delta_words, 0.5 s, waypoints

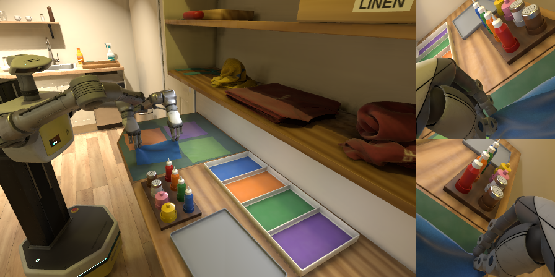R -356 582 1032, 0 100 -1, 47 -1 -88, 0, tips 18 45 135, 25 59 135, 6 55 136, -11 47 60. L -177 583 1124, 0 100 -1, -46 1 89, 0, tips 18 -45 133, 25 -61 135, 7 -60 135, -11 -46 60. Base. Camera 699, 1 46 89, 100 -2 0

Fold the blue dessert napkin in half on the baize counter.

R left 1 up 29 near 10 tipaway 0t502518492i498493497m500489495r500500500 L up 31 near 8t501487496i499508497m500507496r500500500 B500500500
